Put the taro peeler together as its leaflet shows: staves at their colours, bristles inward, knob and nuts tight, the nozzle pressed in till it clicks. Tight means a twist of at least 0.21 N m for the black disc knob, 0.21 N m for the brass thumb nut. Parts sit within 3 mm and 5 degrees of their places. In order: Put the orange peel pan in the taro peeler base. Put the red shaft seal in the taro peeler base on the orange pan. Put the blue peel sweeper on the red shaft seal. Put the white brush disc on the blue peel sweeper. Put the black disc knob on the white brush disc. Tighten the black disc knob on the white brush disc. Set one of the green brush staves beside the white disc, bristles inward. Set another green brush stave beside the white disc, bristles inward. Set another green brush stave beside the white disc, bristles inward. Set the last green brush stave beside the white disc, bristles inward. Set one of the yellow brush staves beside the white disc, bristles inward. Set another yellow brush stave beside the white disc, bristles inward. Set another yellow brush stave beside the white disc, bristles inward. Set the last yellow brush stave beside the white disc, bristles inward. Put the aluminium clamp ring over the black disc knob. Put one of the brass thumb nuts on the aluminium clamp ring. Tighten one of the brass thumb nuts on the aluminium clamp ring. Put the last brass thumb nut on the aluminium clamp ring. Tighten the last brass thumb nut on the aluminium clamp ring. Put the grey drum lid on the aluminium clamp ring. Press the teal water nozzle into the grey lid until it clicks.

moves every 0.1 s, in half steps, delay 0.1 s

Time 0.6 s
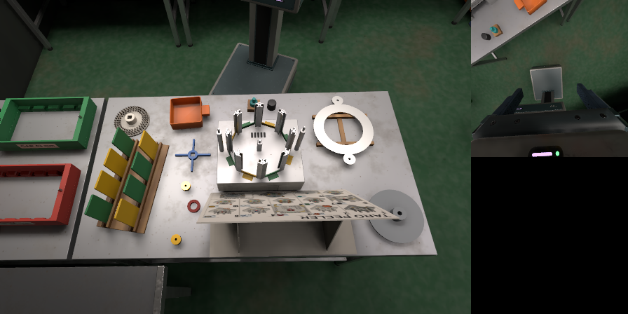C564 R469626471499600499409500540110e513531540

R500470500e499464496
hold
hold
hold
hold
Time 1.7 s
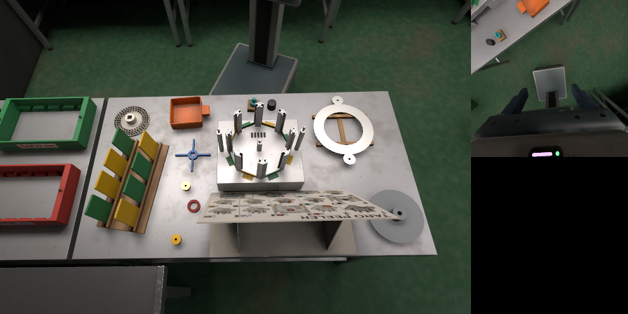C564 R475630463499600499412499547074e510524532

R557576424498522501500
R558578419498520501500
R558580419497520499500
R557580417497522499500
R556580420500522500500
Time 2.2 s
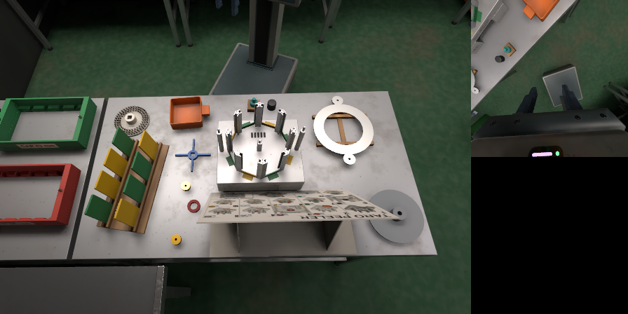C564 R490650443498600499422499563051e504530509

R557578424500520500500
R558580426498520501500
R557580428498522501500
R557580430498522501500
R561580429497522499500
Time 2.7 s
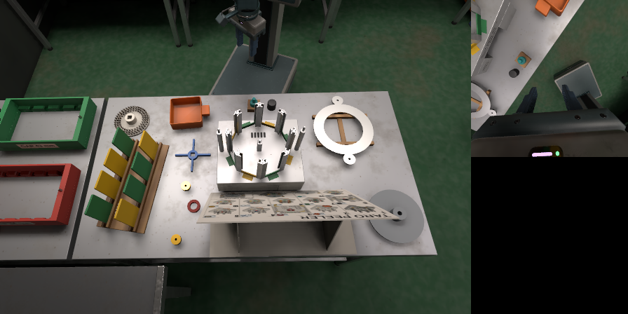C564 R504671424498600500436499577051e507544483

R563580428497520499500
R562578426498520501500
R559574429498520501500
R547558442498516501500
R532540459500510500500
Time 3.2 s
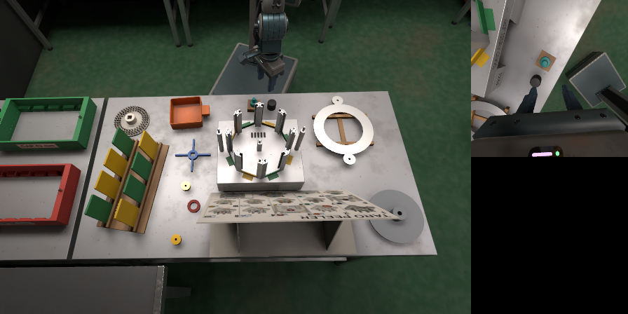C564 R520691405498600500452499587051e518564464

R515518477
R504506492497502499500
hold
hold
hold
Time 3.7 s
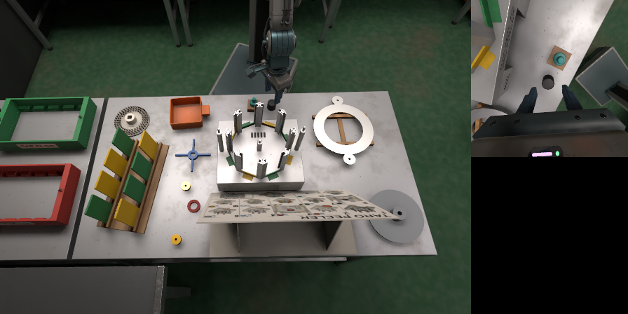C564 R524697400498600499456500590051e521570459

hold
R499528498
R501556496
R501564496
R501548496500500500500
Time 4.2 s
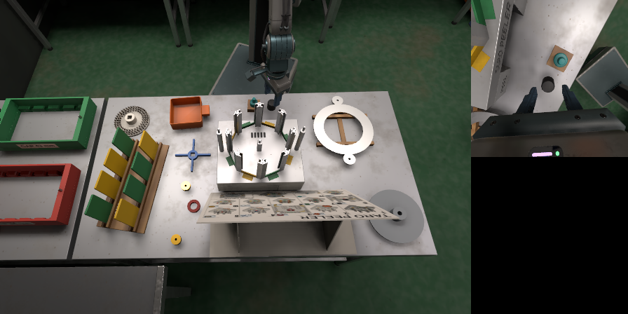C564 R524702400498600499456500590051e521574457

R500528500
R502512499
hold
hold
R500500500500500500460
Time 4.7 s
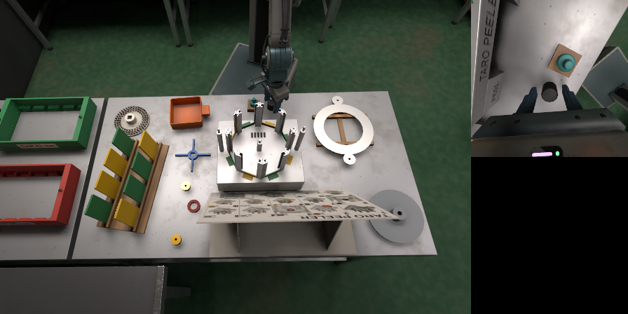C564 R524709399498600500456500590051e522580454

R500500500500500500460
R500500500500500500465
hold
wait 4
R507492502
R514486503
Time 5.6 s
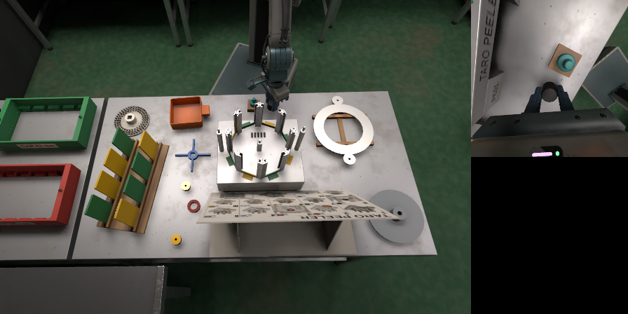C564 R524709399498600500456500590031e522580454

R527486503
R530494502
R522506501
R507512502
R498510501
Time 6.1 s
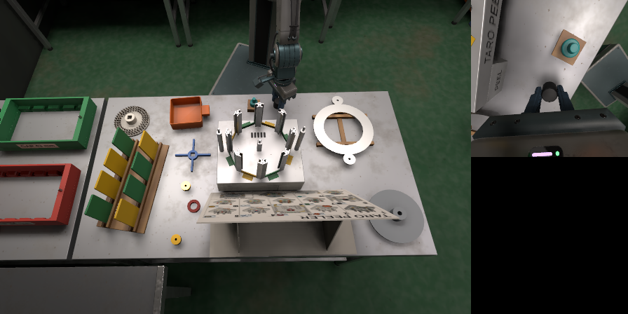C564 R530708400498600500456499590031e525578455

hold
R500500500
hold
R500500500500500500515
hold
hold
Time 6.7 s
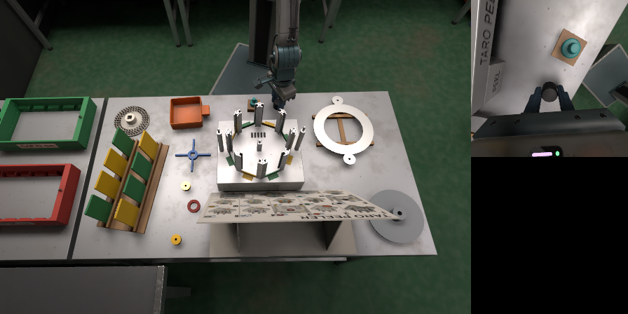C564 R530709400498600500456500590045e525579455

hold
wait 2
R500470500500502500500
R496444499500506500520
R477436500500518500500
R452450503500534500500
